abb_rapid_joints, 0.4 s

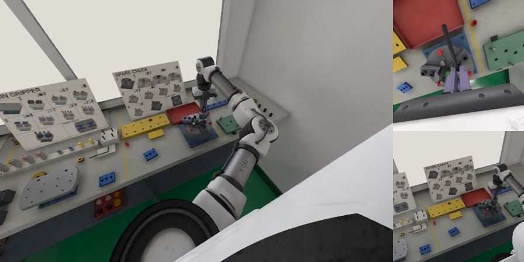R joints 70 87 -75 77 84 -104 15, 750 -321 1011, 0 0 -100, -16 -99 0, 7. Torso joints 682. Base. Head -26 49. Camera 240 -34 1471, 60 -29 -75, -44 -90 0
MoveAbsJ [69.6,87.1,-75.3,77.1,83.9,-103.7,15.4], vmax, fine, tool0;
g_MoveTo 7.3;
Set_torso [682.4];
Set_base [0.0,0.0,0.0];
Set_head [-25.8,48.6];

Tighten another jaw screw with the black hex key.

MoveAbsJ [69.5,87.4,-75.6,76.5,84.2,-103.4,-2.3], vmax, fine, tool0;
g_MoveTo 0.0;
Set_torso [686.3];
